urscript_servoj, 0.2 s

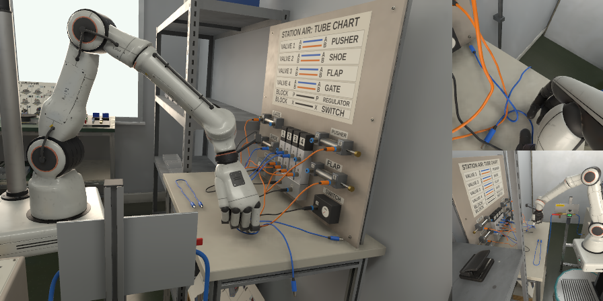R joints 29 13 115 -32 43 73, 534 -279 887, 22 30 -93, -5 -95 -32, 10, tips 25 44 155, 25 90 157, 9 61 105, -14 57 94, -30 55 84. Torso joints 463. Base. Camera 74 -988 1311, 46 85 -24, 88 -46 8
servoj([0.5142, 0.2199, 2.0145, -0.5611, 0.7433, 1.2824])
rq_move(236)
set_thumb([0.025, 0.044, 0.155])
set_index([0.025, 0.090, 0.157])
set_middle([0.009, 0.061, 0.105])
set_ring([-0.014, 0.057, 0.094])
set_little([-0.030, 0.055, 0.084])
set_torso([0.463])
set_base([0.000, 0.000, 0.0000])

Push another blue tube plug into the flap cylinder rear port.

servoj([0.5087, 0.2318, 2.0096, -0.5648, 0.7373, 1.2953])
set_index([0.025, 0.089, 0.156])
set_middle([0.009, 0.062, 0.105])
